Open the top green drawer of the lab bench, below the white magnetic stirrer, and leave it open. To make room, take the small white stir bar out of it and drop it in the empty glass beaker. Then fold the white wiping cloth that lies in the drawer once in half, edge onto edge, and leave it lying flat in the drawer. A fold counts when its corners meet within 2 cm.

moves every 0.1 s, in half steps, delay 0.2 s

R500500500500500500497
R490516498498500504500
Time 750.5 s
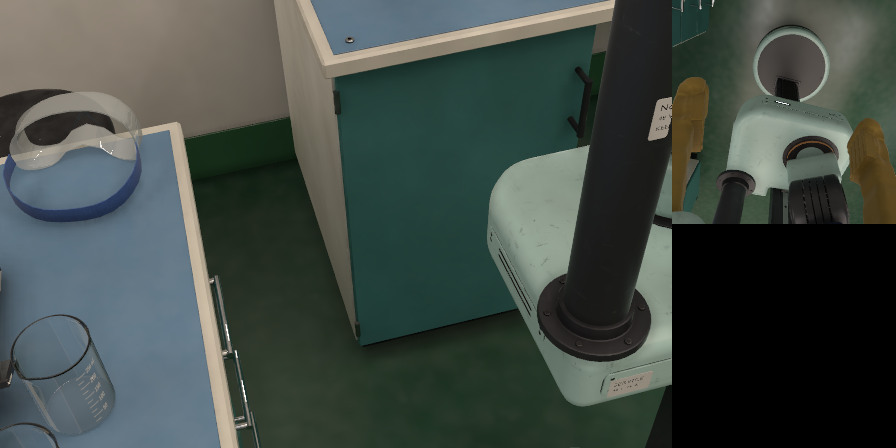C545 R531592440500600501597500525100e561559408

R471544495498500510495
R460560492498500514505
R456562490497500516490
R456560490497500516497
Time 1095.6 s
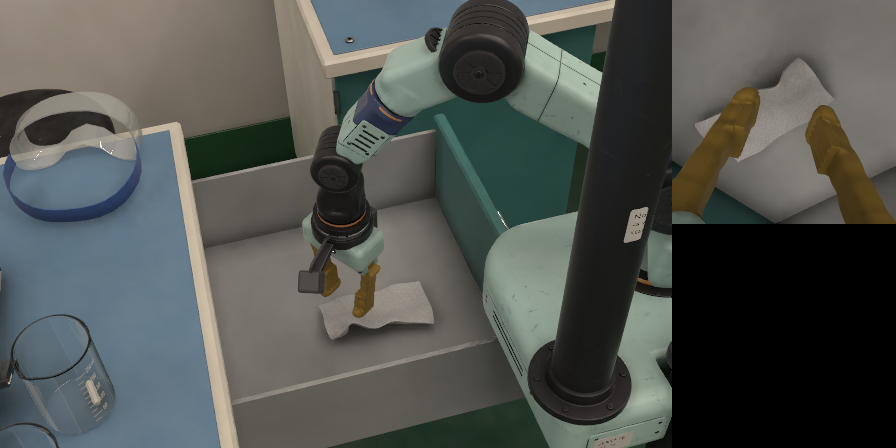C545 R488701422496600504424494565036e525605410

R514504504508530506500
R513506502510530507500
R513506502511532505500
R513504502509532504500
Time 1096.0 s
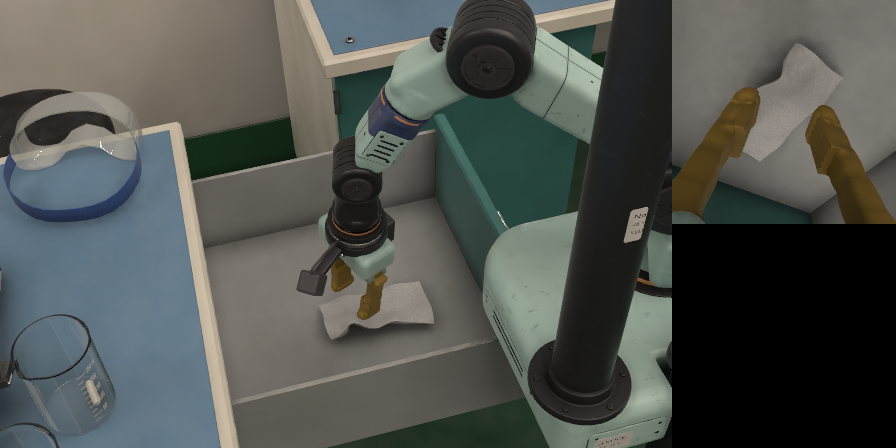C545 R491701422493599511441487579036e526603408

R513504502508530506500
R513506502510528507500
R513510502513526506500
R513514502515524505500
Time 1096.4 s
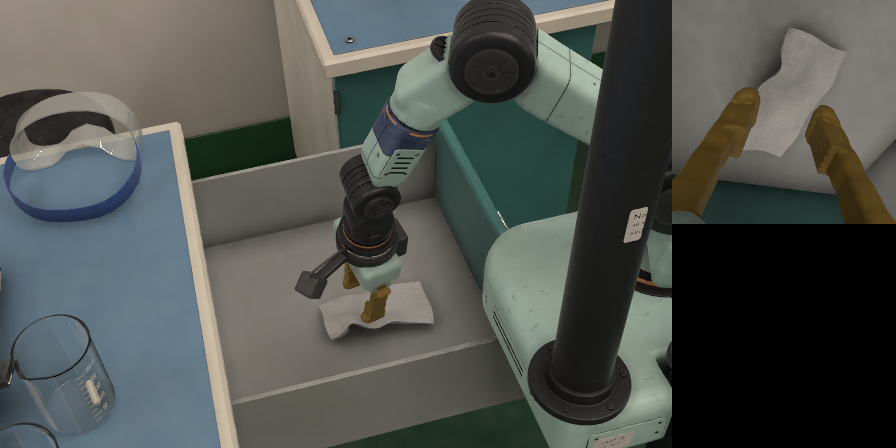C545 R494702423492598520460479589036e526603406

R512518499517518506500
R513522495521512508500
R512526493523508507500
R509526491523504507500
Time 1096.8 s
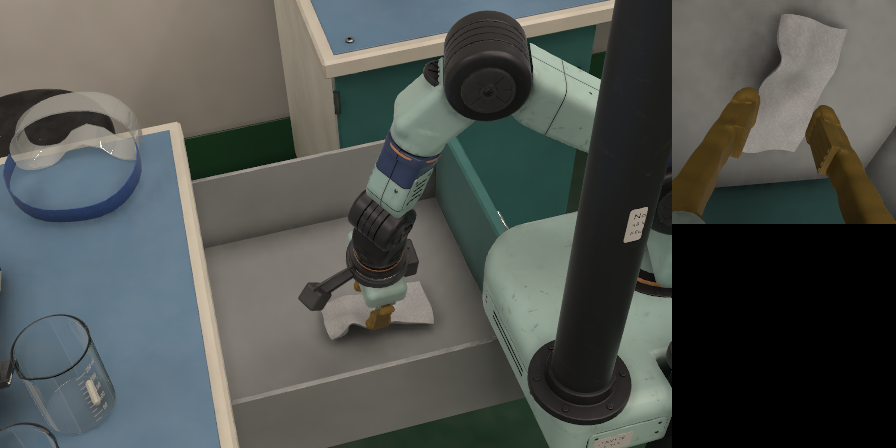C545 R496706423491594532474467591036e524604402

R504518495515502505500
hold
R500500500
hold
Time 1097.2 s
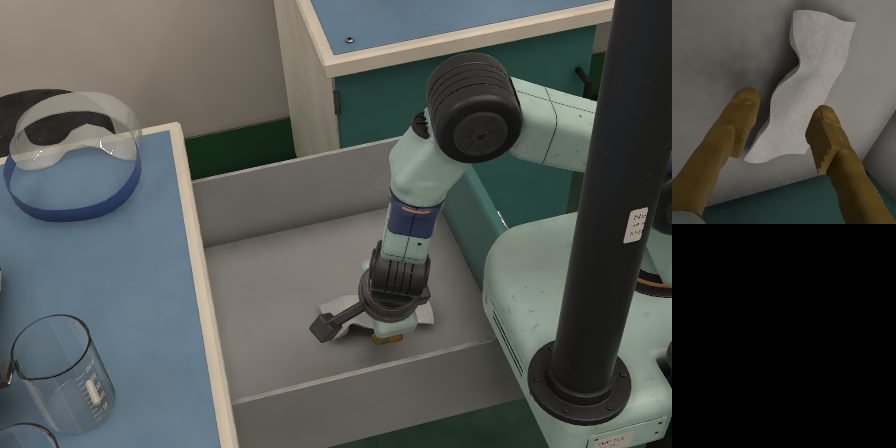C545 R498710421489589545478454586036e521610395

hold
hold
R501502498502498501500
R503506495
R502512496
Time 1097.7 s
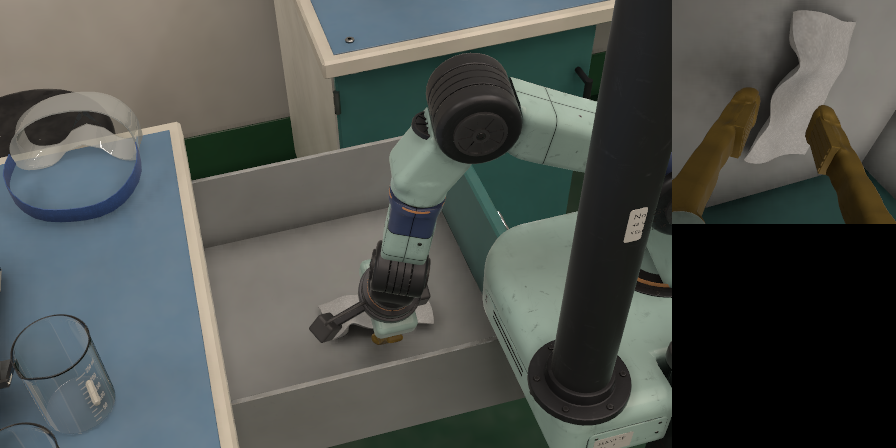C545 R498710421489589545478454586036e521610395

R502516501
R499516506
R498512508
R497506512
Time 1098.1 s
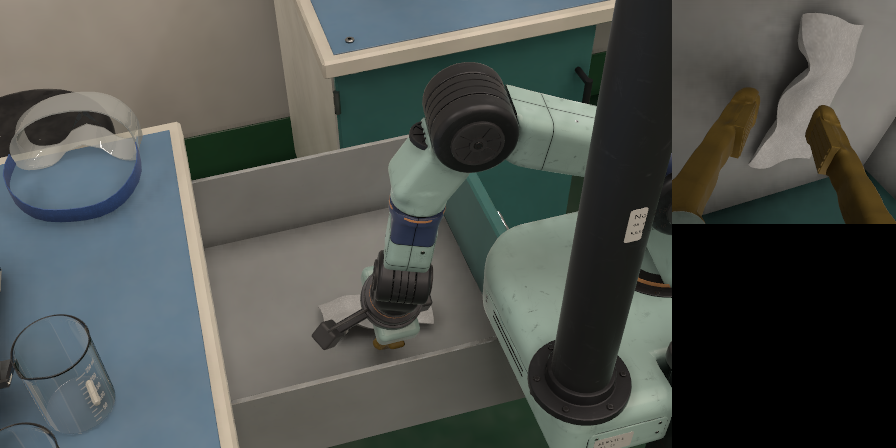C545 R498712421488588545478453585036e520612394

R497502512500500500484
R498500510
R497500507
R497502505
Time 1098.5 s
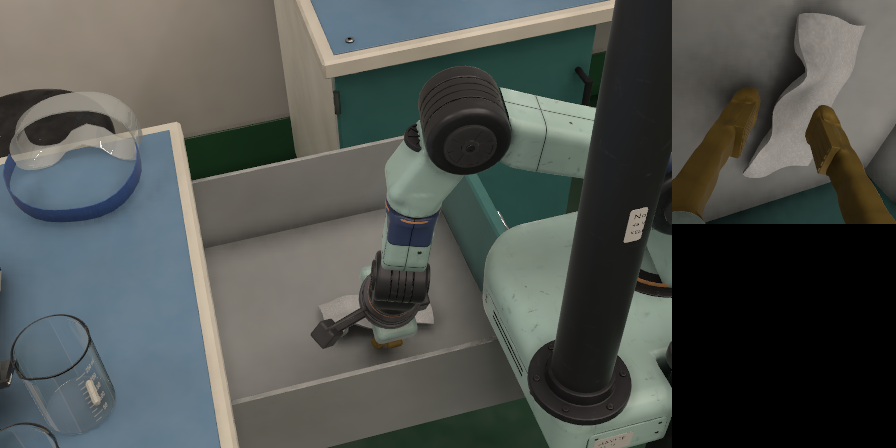C545 R498714423488588545478453585036e519614396

R501504503
R501504503
R498504504
hold
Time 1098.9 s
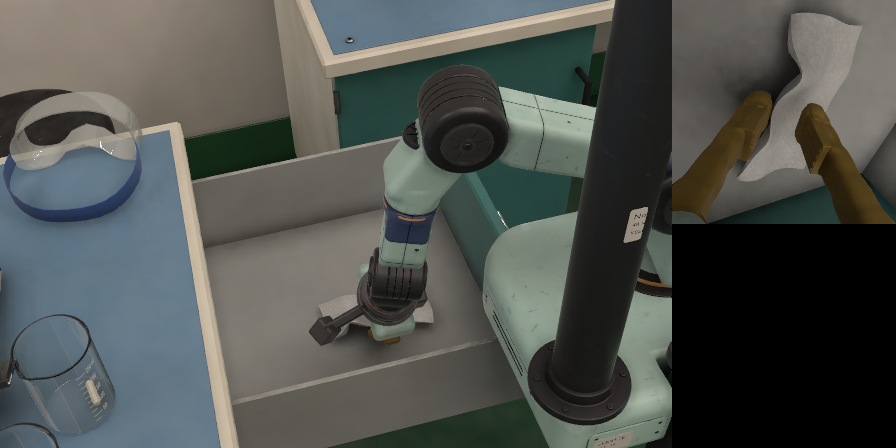C545 R497715424488588545478453585020e519614397

hold
hold
R502498501500500500489
hold
hold
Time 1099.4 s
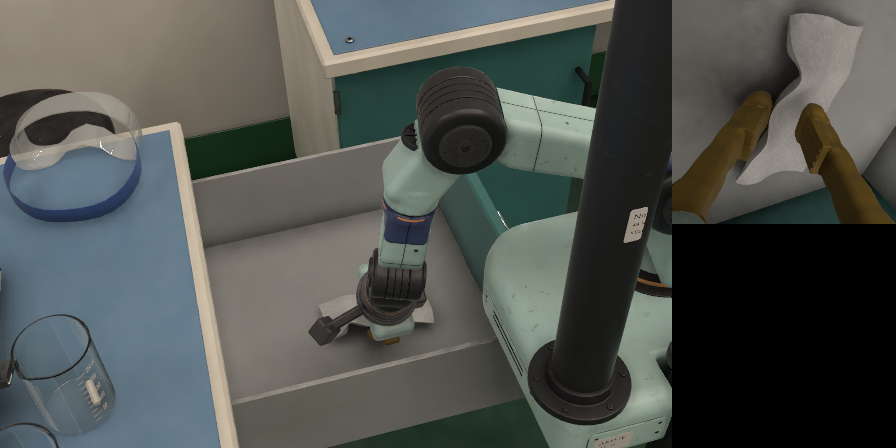C545 R497715424488588545478453585020e518615397

hold
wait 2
R500502500
R500504500
R500504500
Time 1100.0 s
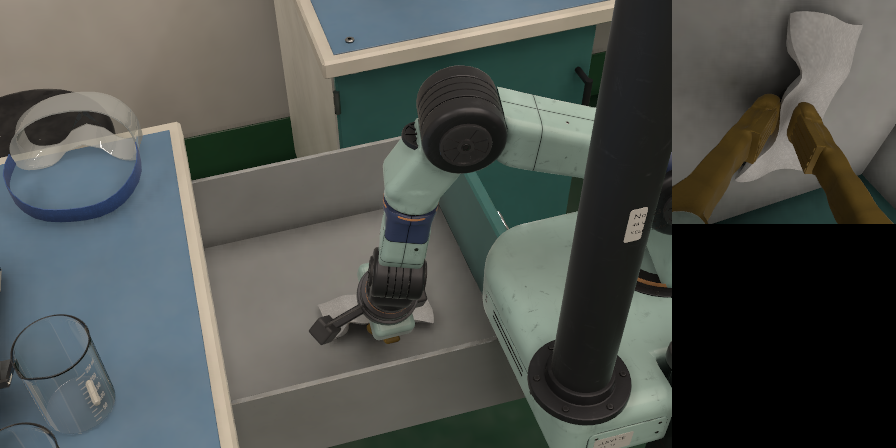C545 R497715425488588545478453585008e518615397

hold
R501502498
R501502498500500500503
R500500500500500500503
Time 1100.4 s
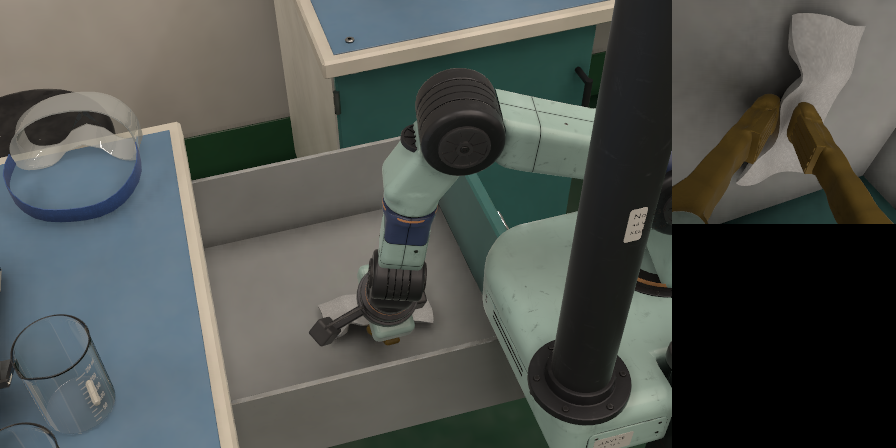C545 R497716425488588545478453585008e518615397

R500500500499500502503
R500500500499500502503
R500500500500500500503
R500500500500500500495
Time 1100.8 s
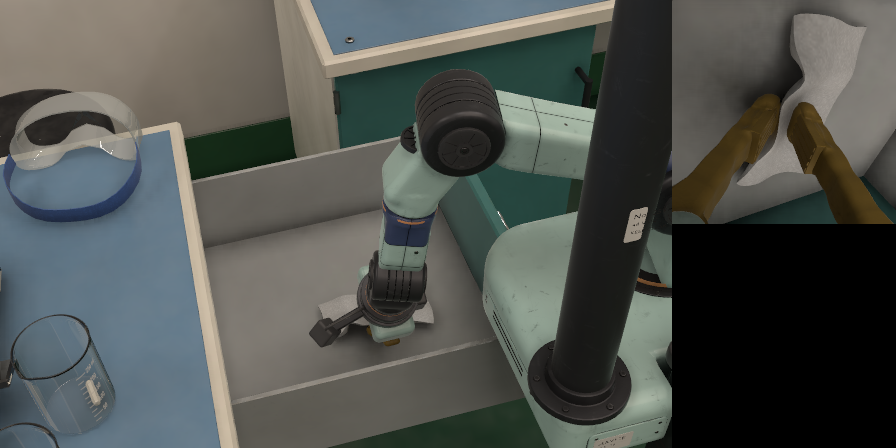C545 R497716424488588545478453586008e518615397

hold
hold
hold
hold
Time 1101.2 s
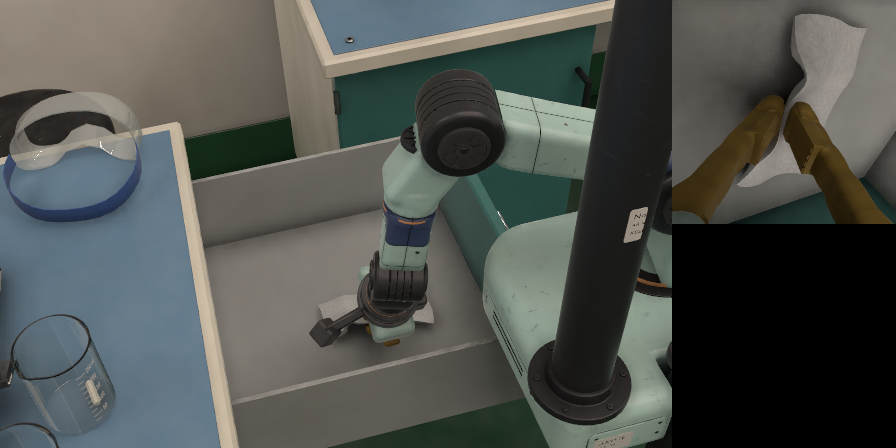C545 R497716424488588545478453586003e518615397

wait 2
R501492503495500497500
R500486504489500495500
R500484504486500496500
R500484504488500497500
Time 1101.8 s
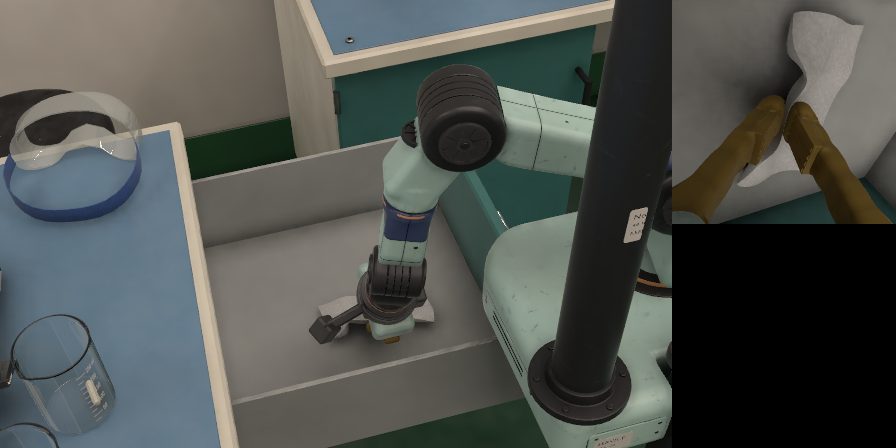C545 R497715425489590543477456587003e518615398

R500484504488500497500
R498484504488500497500
R498484504486500496500
R498484504486500496500
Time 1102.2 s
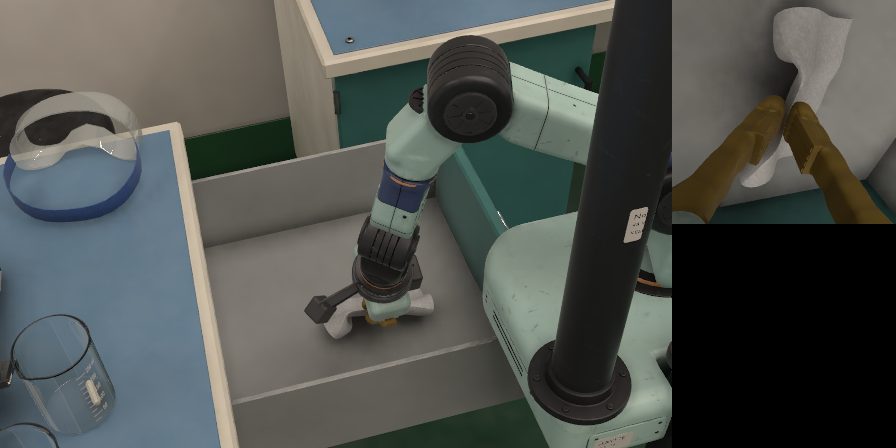C545 R497712426491593535476464590003e521610402

R500486504486500498500
R500484504487500498500
R500484504488500497500
R500486504486500496500
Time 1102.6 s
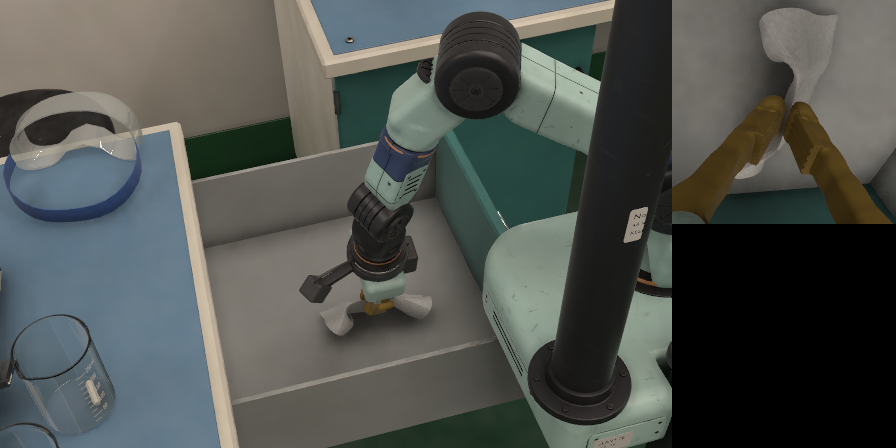C545 R497708426493597525476474594003e523607406

R499486506486500496500
R497484505486500498500
R499486506486500496500
R499486506486500496500
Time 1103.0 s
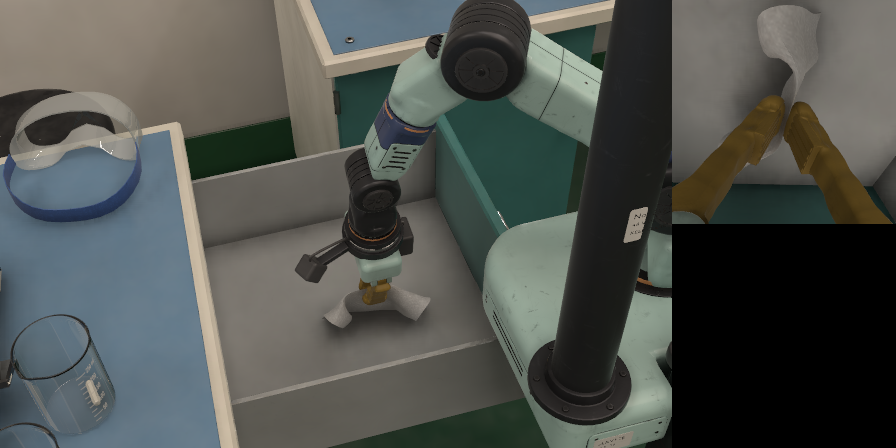C545 R497705427496599516475484596003e525605410

R499486506486500498500
R499484506487500498500
R499484506488500497500
R497486507490500498500
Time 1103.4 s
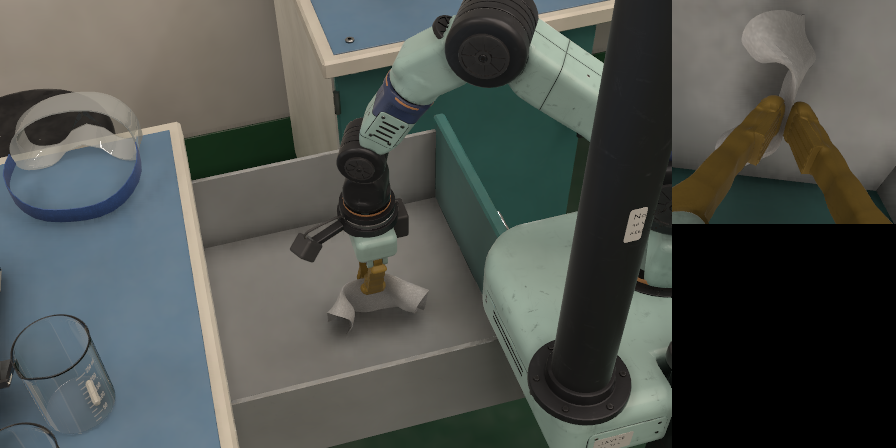C545 R496702429498600506475494597003e527604413

R498492504494500499500
hold
hold
hold
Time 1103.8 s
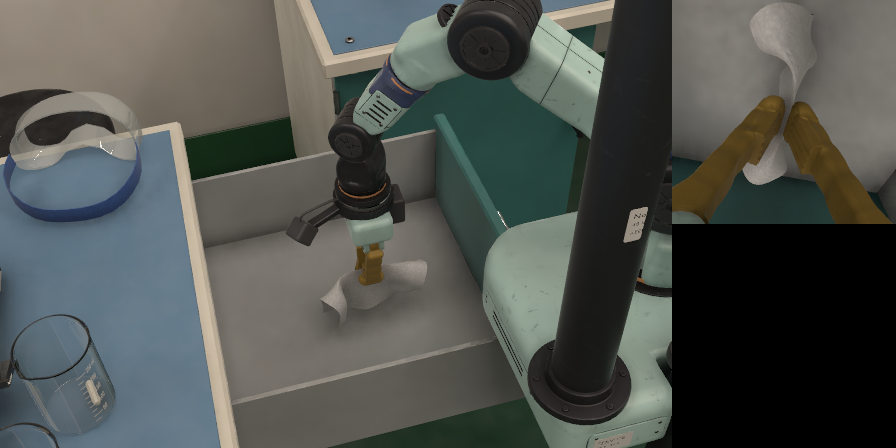C545 R496700430499600500475500597003e528604416

hold
hold
hold
hold
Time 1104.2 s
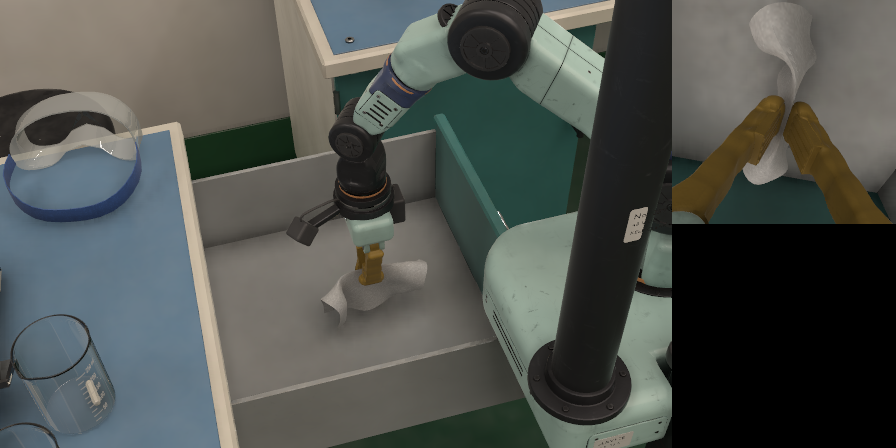C545 R496700430499600500475500597003e528604416

hold
hold
hold
hold
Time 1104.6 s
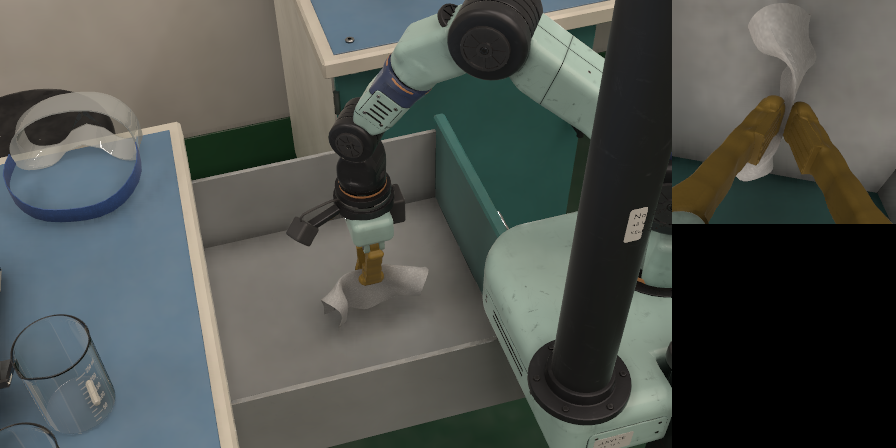C545 R496700430499600500475500597003e528604416

hold
hold
hold
hold
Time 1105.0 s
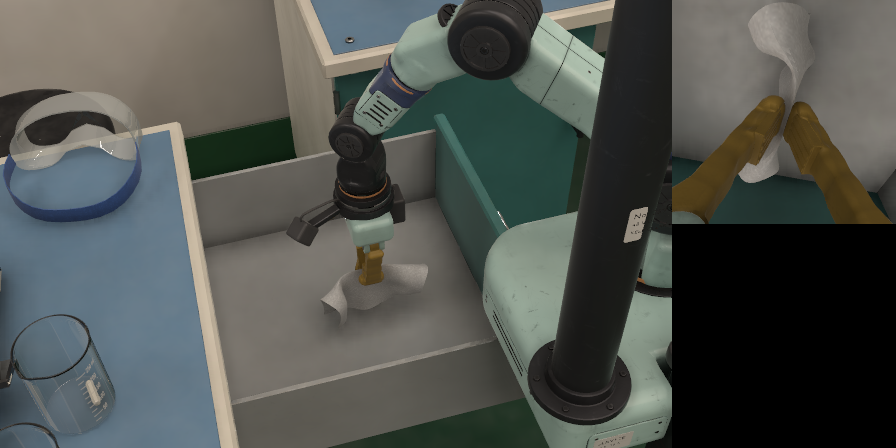C545 R496700430499600500475500597003e528604416

hold
hold
hold
hold
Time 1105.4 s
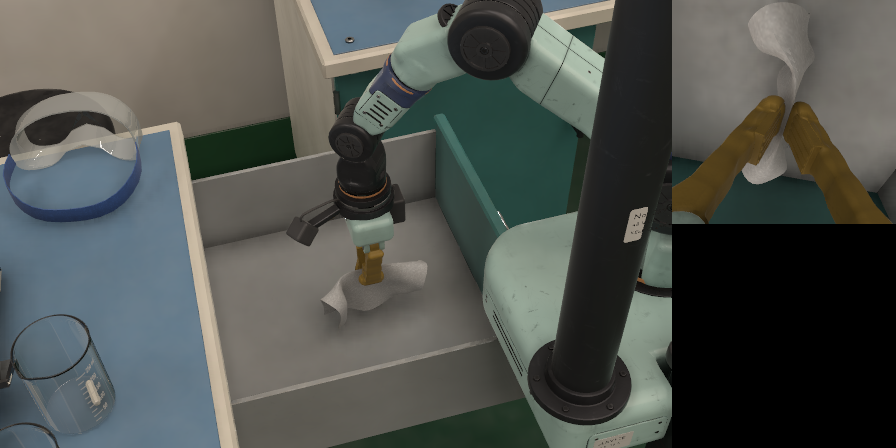C545 R496700430499600500475500597003e528604416

R497500512496500500500
R494500522494500499500
R495502524492500498500
R495502524494500499500
R495506524496500500500
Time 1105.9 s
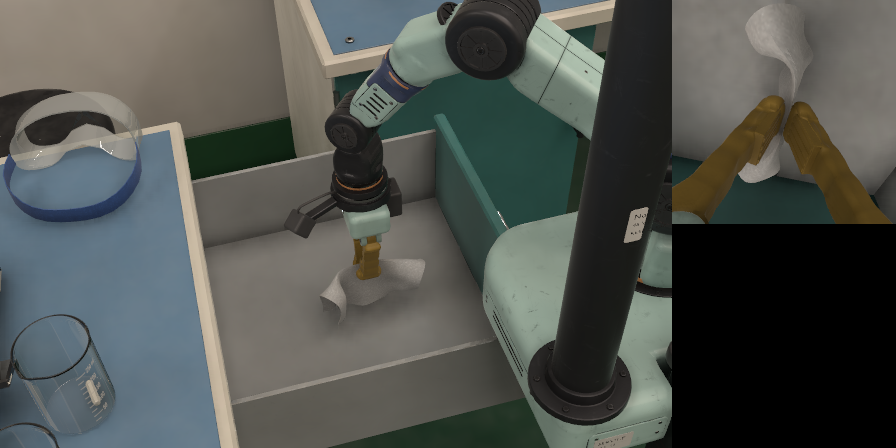C545 R495700433500600497475503597003e528605417

R497510525
R498512523498500499500
R498512523
R500514524
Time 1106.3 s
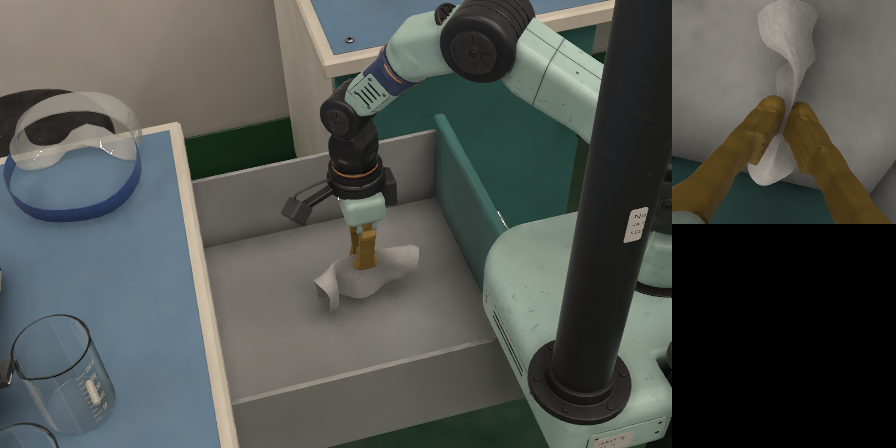C545 R494702438500600493475506597003e527609421

R501518525498500499500
R501520525
R500520524
R498520523498500499500
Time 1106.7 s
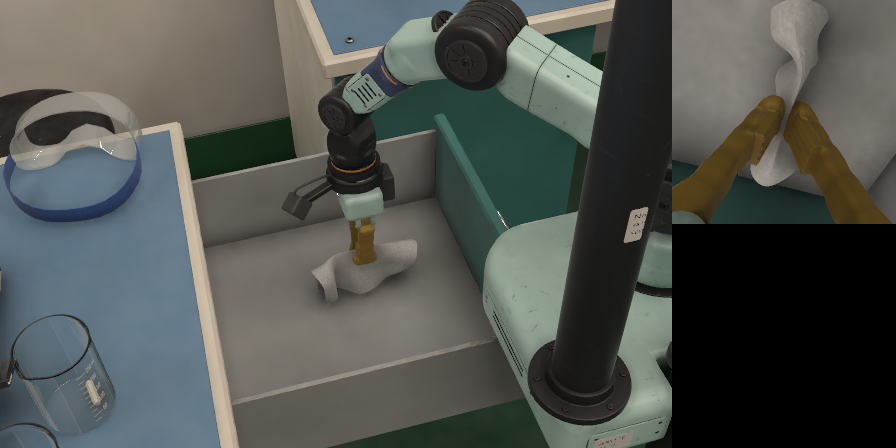C545 R494705443501600492475508597003e526614425

R497520525
R497522525497500501500
R496522527
R494522526498500499500
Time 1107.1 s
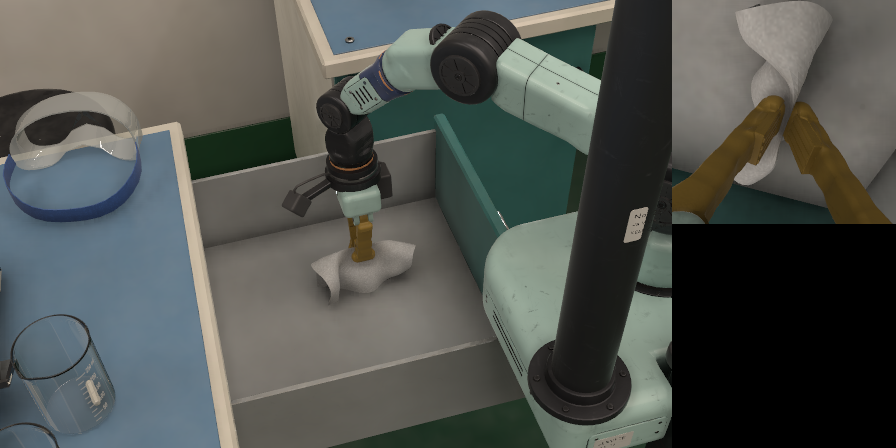C545 R493709448502599490475510596003e526620428

R495522524498500499500
R495524524
R497522525497500501500
hold
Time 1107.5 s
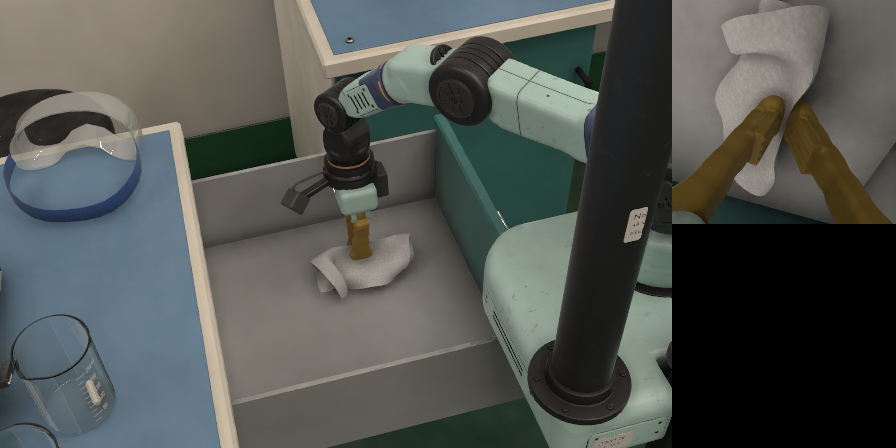C545 R492714453502599488475512596003e526630432

R499504506500500500500
hold
hold
hold
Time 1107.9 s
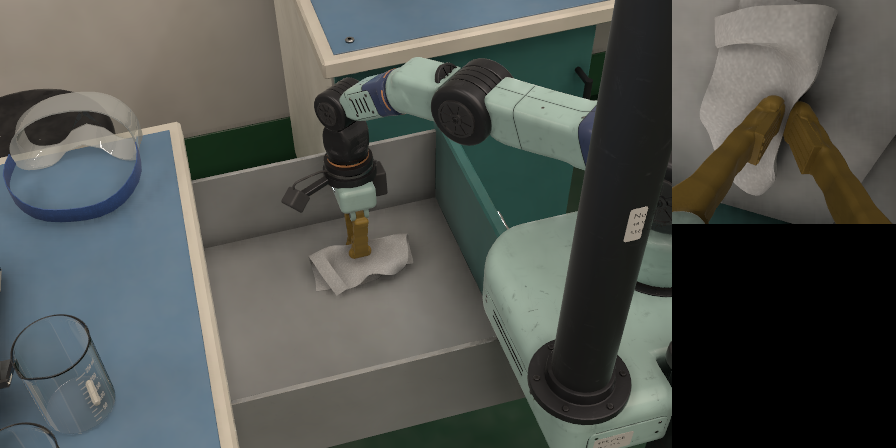C545 R492716456502599487475513596003e527638433

hold
R501498503504500502500
R500498504505500503524
R500496504508500502500
R499496506508500502500
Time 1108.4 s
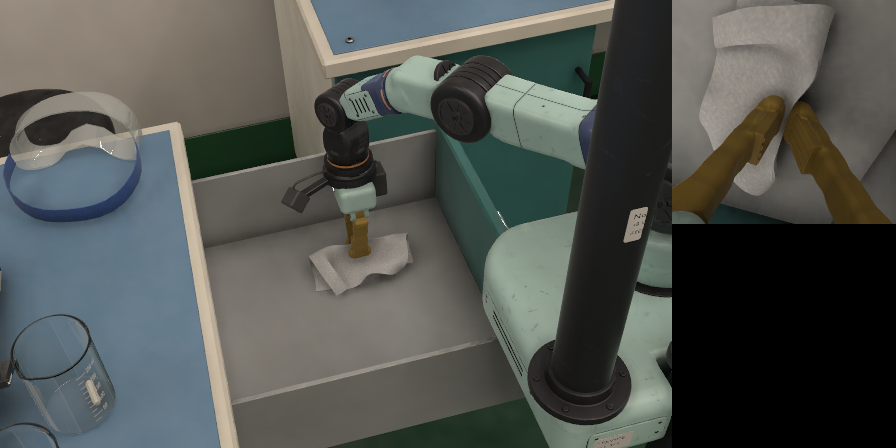C545 R492716456501599489475511596003e526636433

R498494508506500501500
R498496510506500501500
R498494508
R500494504504500502500
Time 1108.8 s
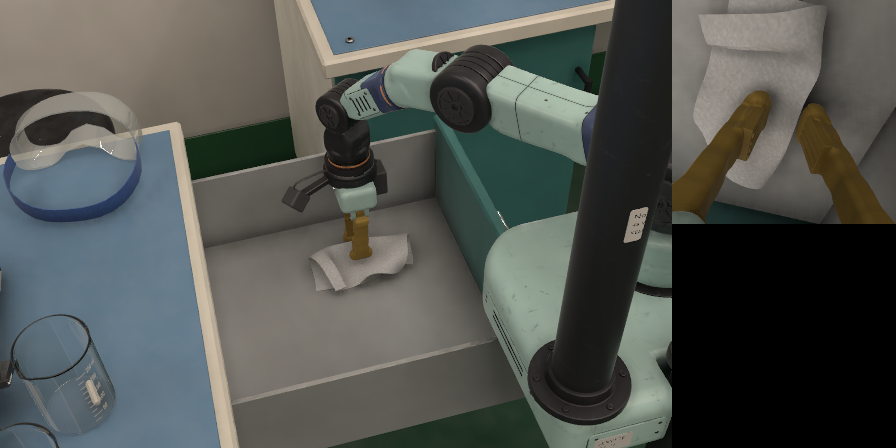C545 R492715457501600494475506597027e526633432

R502492501505502503500
R503490499
R501480498504500500500
R503472499
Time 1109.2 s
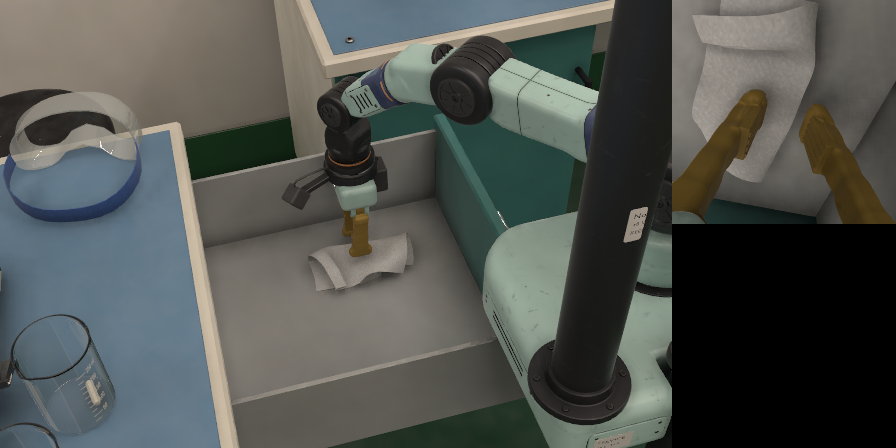C545 R492714458499600497476502597027e526630432

R505468498
R508466497502500501513
R511468496
R515470496500500500527
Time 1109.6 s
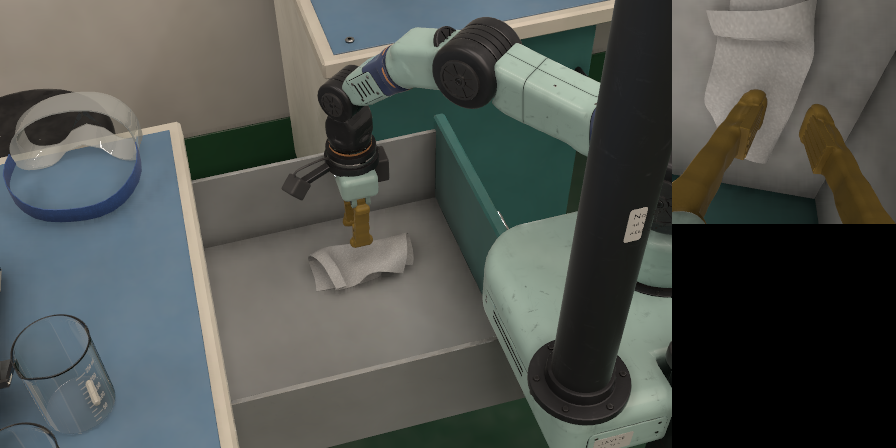C545 R492708458499600499475501597027e527624431

R518472495
R518474495500500500540
R520474496
R522474495499500497514
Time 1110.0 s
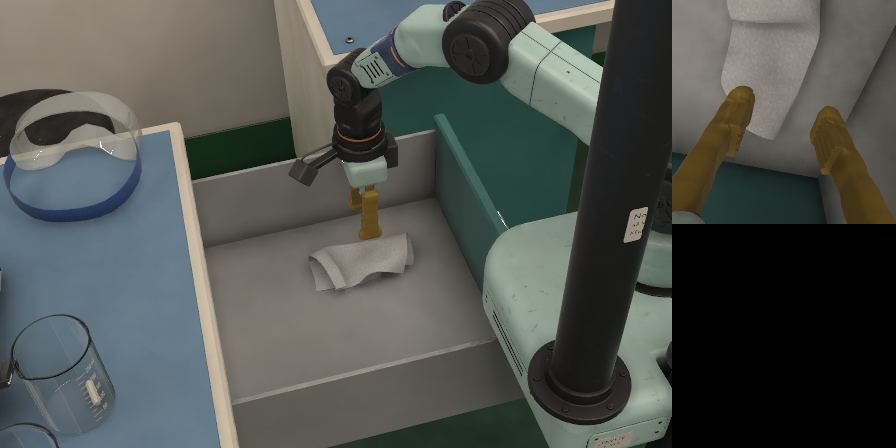C545 R495702457498600500475500597056e529616430

R522474495499500497500
R522476495500500500511
R520476494500500500500
R520476494498500499510
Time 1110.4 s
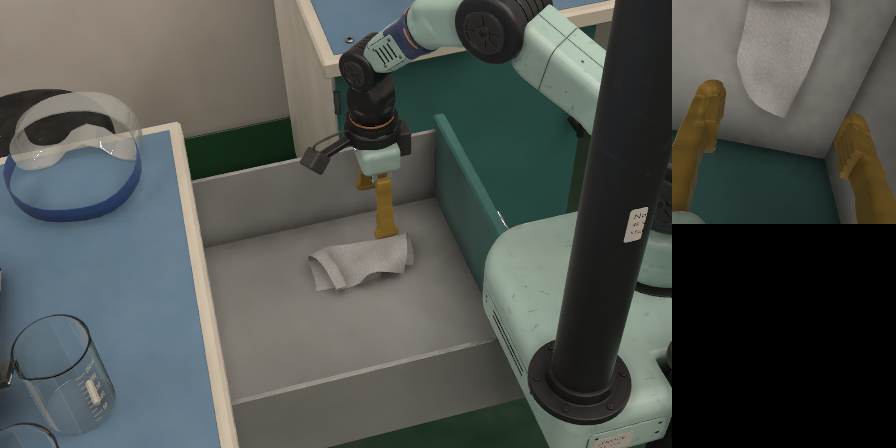C545 R500696456499600500475500597085e532609429

R520476494
R520476494
R513484495
hold
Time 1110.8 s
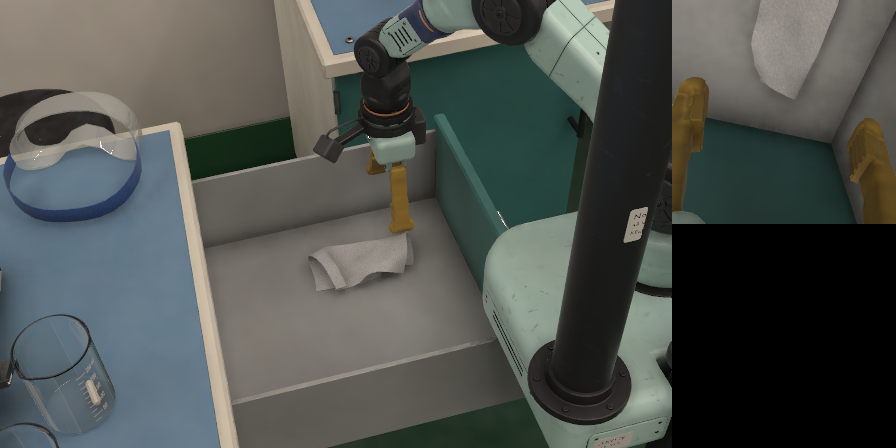C545 R504691455498600500475500597100e535604427

hold
hold
R496506498500512500494
R495514497500526500489
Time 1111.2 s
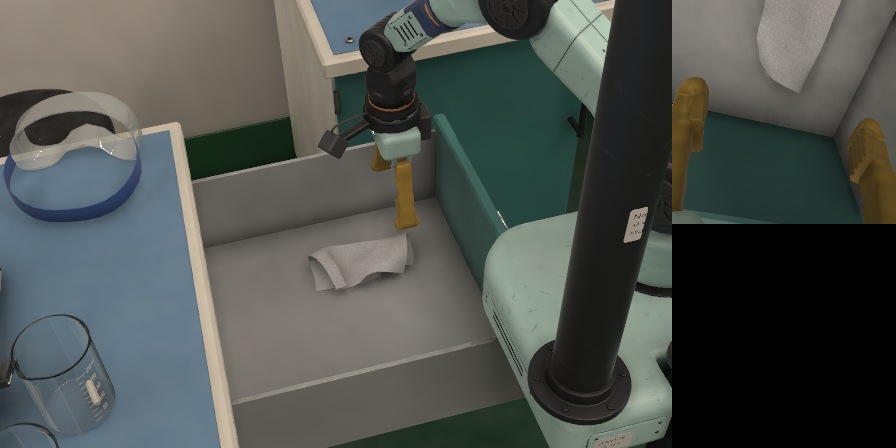C545 R505690455499600499475500597100e537602427

R491516496497532501500
R490516493497532501483
R492514494497532501500
R494514495499532502492
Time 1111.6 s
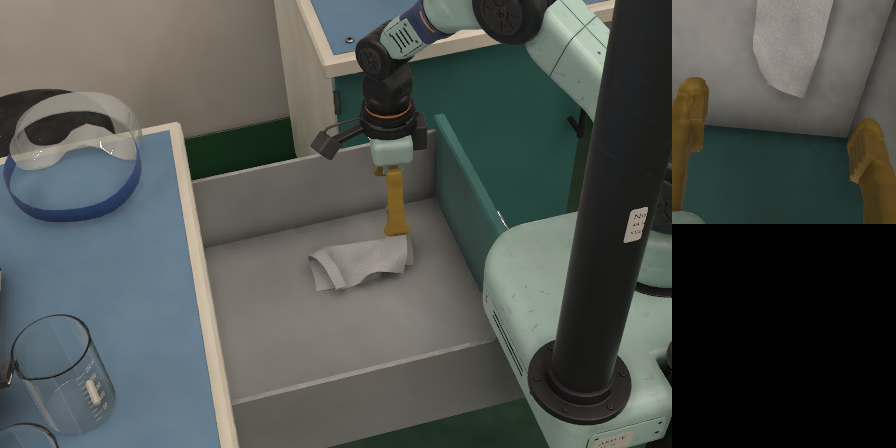C545 R504693454498600499493501600096e535603427

R495514496499532502500
R494514495497532501494
R491514496496532503500
R489514495499532502495
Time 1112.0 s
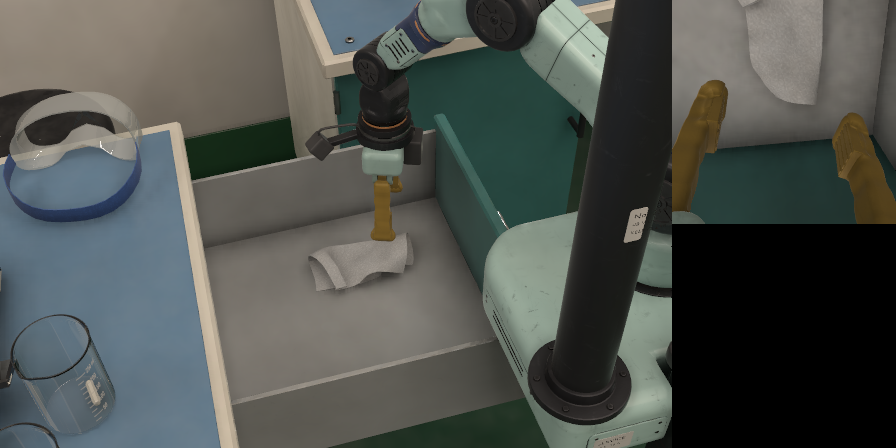C545 R503696453497600498516502599074e534605428

R491514496499532502500
R491514496497532501494
R491516496497532501500
R491516496497532501495
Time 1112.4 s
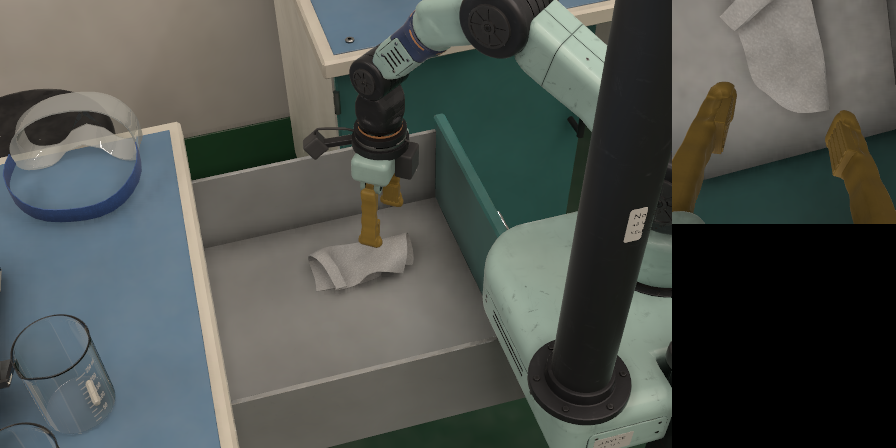C545 R501699451496600497539504592063e533607428

R489514495498532504500
R490512493498532504494
R492514494497532501500
R491514496497532501494
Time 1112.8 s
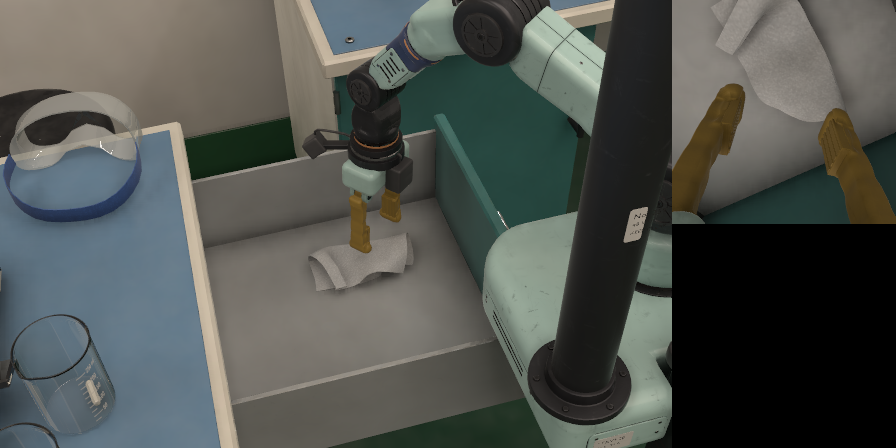C545 R499702450494600497559506580052e531610428

R490516498497532501500
R489514495499532502495
R491516496499532502500
R491516496497532501494
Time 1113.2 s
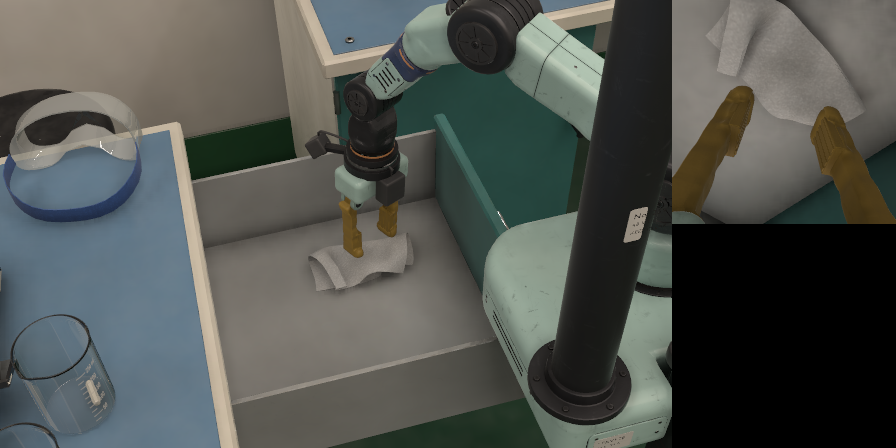C545 R497705449493600496577508564040e530612429

R491516496497532501500
R492516494499528502500
R495510497499518502500
hold
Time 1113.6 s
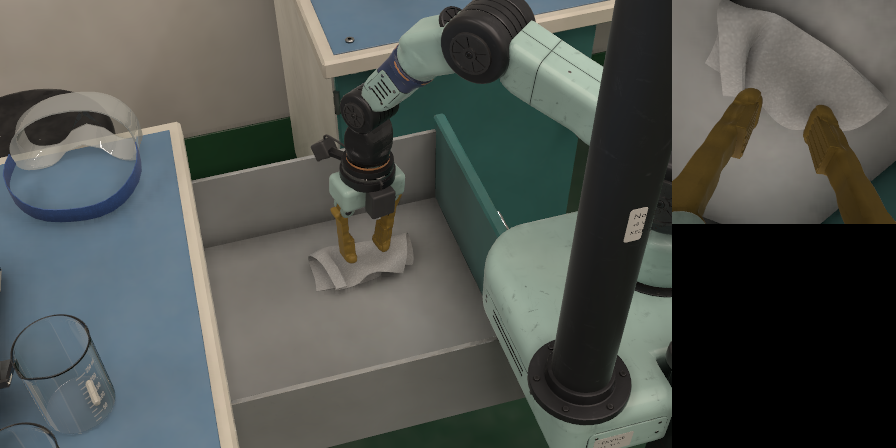C545 R495709448492600497589509544033e528614428

hold
hold
R503504499
R505506498
R505508498499500502500
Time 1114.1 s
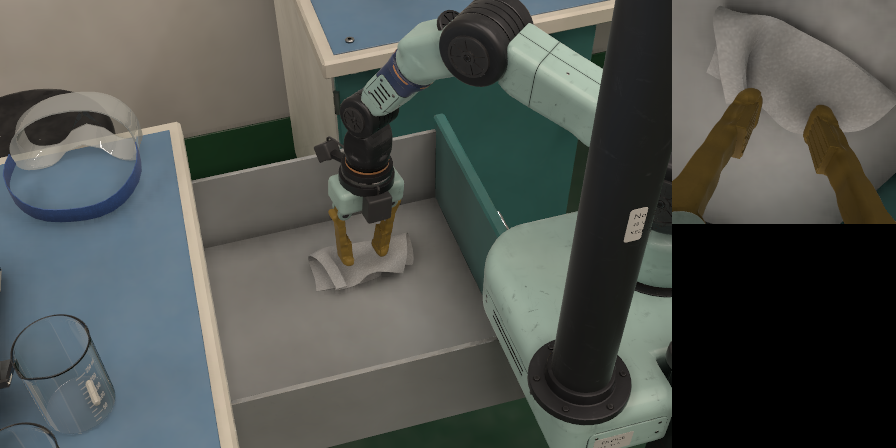C545 R494710448491600497591510540033e528615428

R504508500
R504508500
R503508499
R503508499
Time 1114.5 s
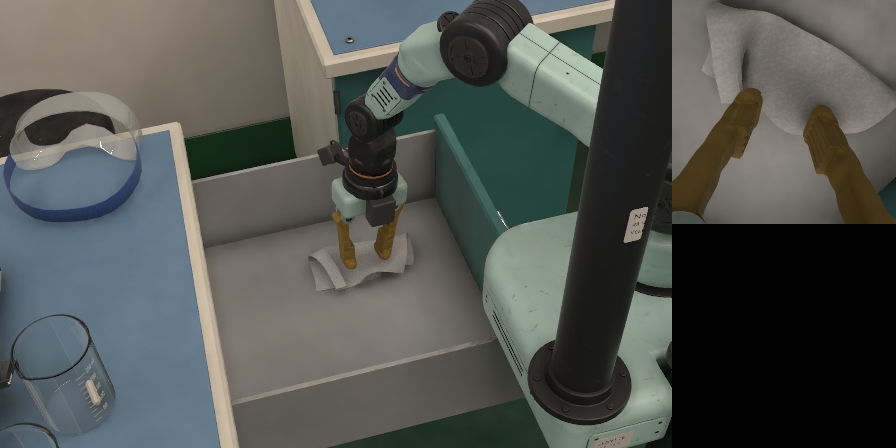C545 R495711447490599497591510540033e528616429

R502510501
R501512503
R499512502
R500512500
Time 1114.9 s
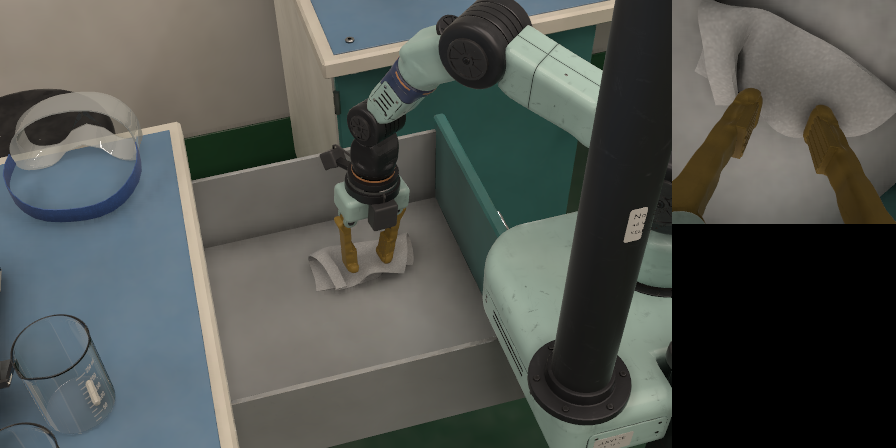C545 R496713447490599497591510540033e528617429

R500510500
R500506500
R500502500
R500502500
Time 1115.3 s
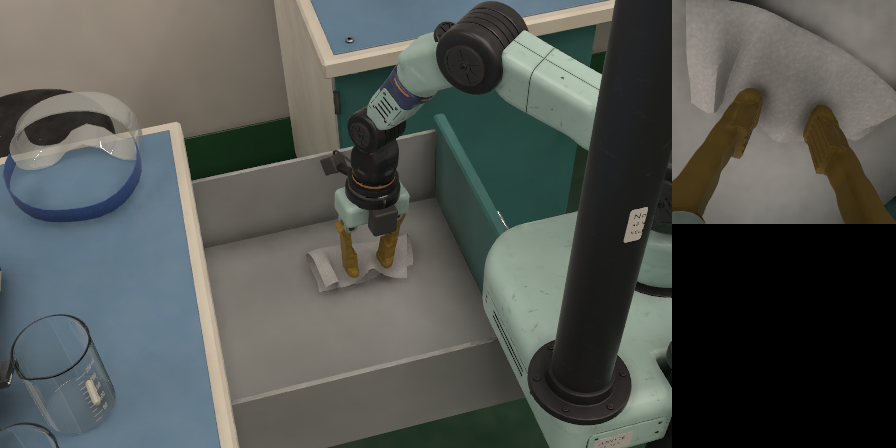C545 R496716448490599497591510540033e527619430

hold
R500502500
R500502500
R500504500
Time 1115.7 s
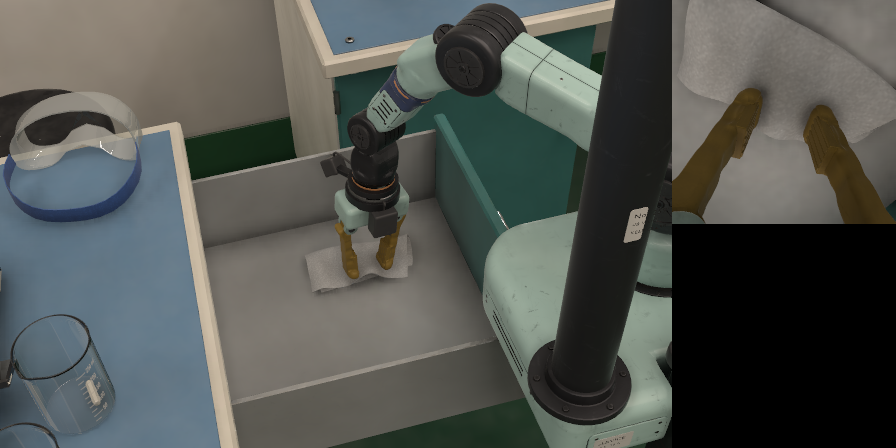C545 R496716448490599497591510540033e527619430

hold
R500504500
hold
R500502500
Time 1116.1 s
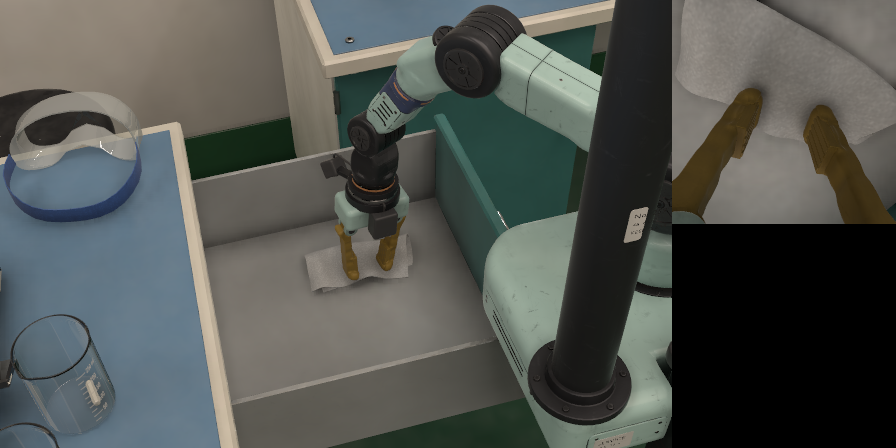C545 R495717448490599497591510540033e527620430

R500502500
R500504500
R500504500
R500500500
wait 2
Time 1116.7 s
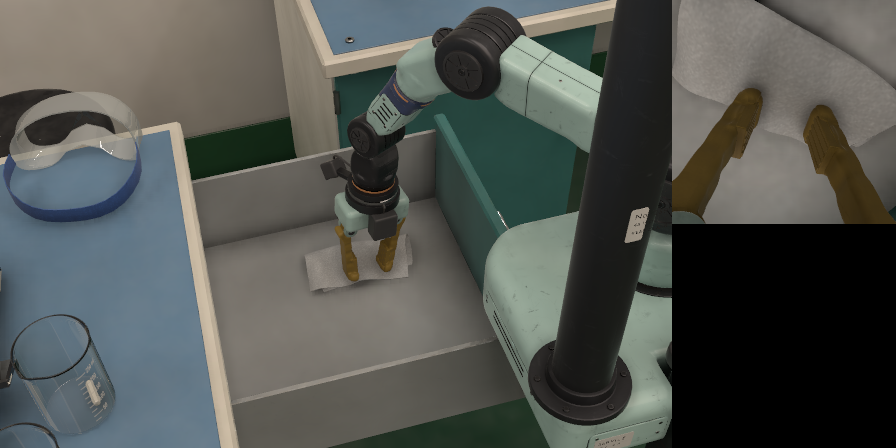C545 R495717448490599497591510540033e527620430

hold
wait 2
R500496500
R500490500
R500488500
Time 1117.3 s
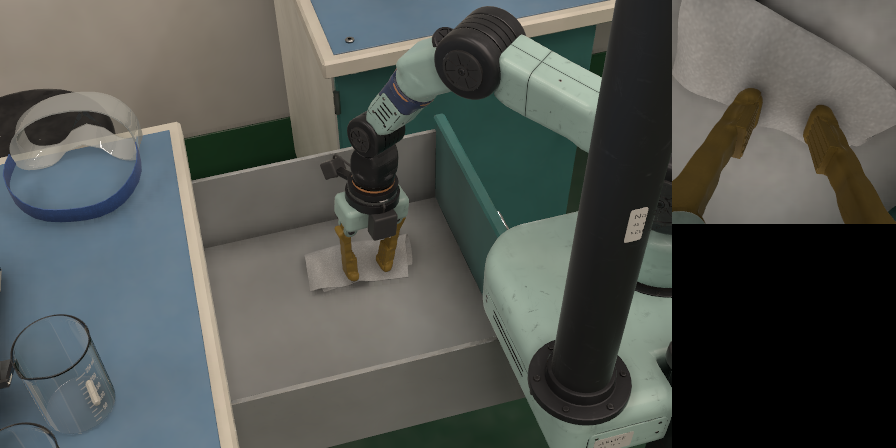C545 R495717448490599497591510540033e527620430

R500488500
R503484499
R504478500
R507474503500502500500
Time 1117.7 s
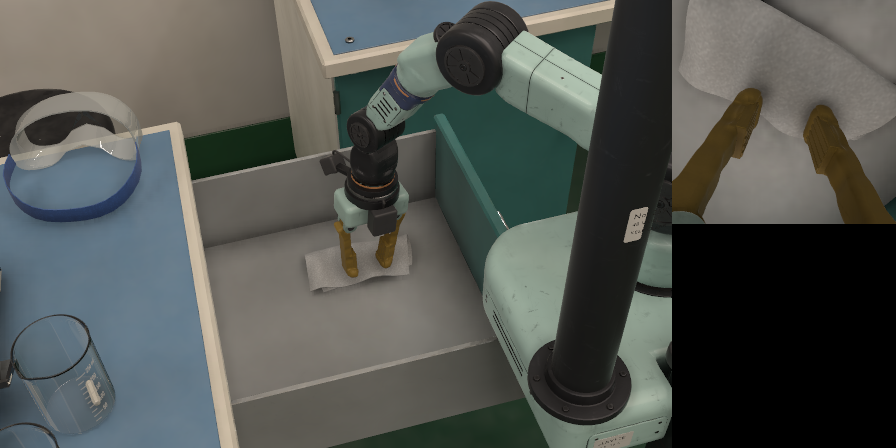C545 R495715448490599497591511540033e527618430

R511474505501504498500
R513478506502504496500
R514480507500506496500
R516482508501508494500
